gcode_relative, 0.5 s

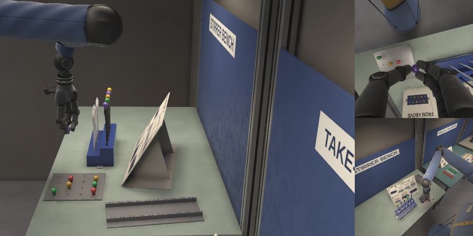R 510 -110 203, 0 0 -100, 56 83 0, 8, tips 0 -16 176, 15 15 178, -15 14 178. Base. Camera 268 -1818 866, 36 87 -34, 93 -37 3

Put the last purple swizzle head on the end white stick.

G91 G1 X64.7 Y112.2 Z61.0 A-0.1 B0.2 C9.4 S0.0
